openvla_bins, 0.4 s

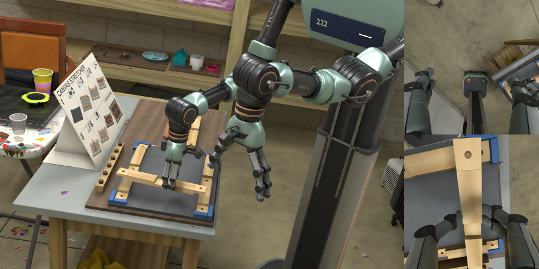R -91 144 1483, -13 89 43, -23 40 -89, 27, tips 0 -22 144, 12 22 146, -12 23 146. L 76 93 1066, -13 88 45, -71 -40 58, 126, tips 0 75 145, 12 -74 147, -12 -74 147. Base. Camera 891, 13 -88 -45

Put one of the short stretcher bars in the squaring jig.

131 151 114 130 111 118 26 128 128 128 128 128 128 128 128 128 128 128 128 128 128 128 255 128 128 128 128 128 128 128 128 128 128 128 128
